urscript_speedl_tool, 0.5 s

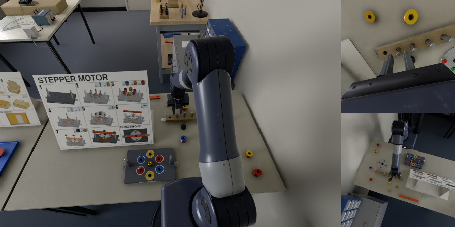R 37 685 531, 1 100 -1, 100 -1 6, 28. Base. Head -3 53. Camera 758, 0 80 60, 100 0 0

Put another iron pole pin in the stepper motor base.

speedl(in_tool([-0.001, 0.001, 0.048, 0.00, 0.00, 0.00]), a=5)
rq_move(190)
set_base([0.000, 0.000, 0.000])
set_head([0.00, 0.00])
